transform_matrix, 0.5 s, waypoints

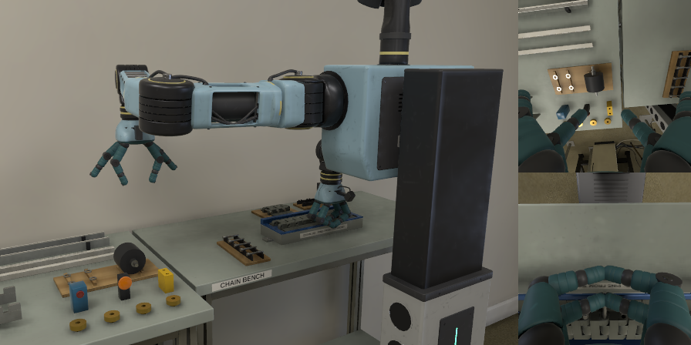R 292 -41 27, 0 0 -100, 0 100 0, 0, tips 19 -5 108, 19 5 109, -19 5 108, -19 -5 108. L 371 474 221, 0 0 -100, -11 -99 0, 112, tips 19 92 115, 19 -92 115, -19 -32 131, -19 31 132. Base. Camera -739 828 483, 83 -51 -22, -52 -85 1
right matrix: -1.000 -0.005 -0.001 0.292 -0.005 1.000 -0.002 -0.041 0.001 -0.002 -1.000 0.027; gripper: 0.000; thumb: 0.019 -0.005 0.108; index: 0.019 0.005 0.109; middle: -0.019 0.005 0.108; ring: -0.019 -0.005 0.108
left matrix: 0.994 -0.105 -0.003 0.371 -0.105 -0.994 0.001 0.474 -0.003 -0.001 -1.000 0.221; gripper: 0.112; thumb: 0.019 0.092 0.115; index: 0.019 -0.092 0.115; middle: -0.019 -0.032 0.131; ring: -0.019 0.031 0.132
base: 0.000 0.000 0.000

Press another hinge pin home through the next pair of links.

right matrix: -1.000 -0.005 -0.008 0.306 -0.005 1.000 -0.001 -0.041 0.008 -0.001 -1.000 0.028; thumb: 0.019 0.004 0.101; index: 0.019 -0.009 0.097; middle: -0.019 -0.008 0.097; ring: -0.019 0.008 0.097
left matrix: 0.994 -0.105 -0.004 0.371 -0.105 -0.994 0.001 0.474 -0.004 0.000 -1.000 0.221; index: 0.019 -0.091 0.115; ring: -0.019 0.031 0.131
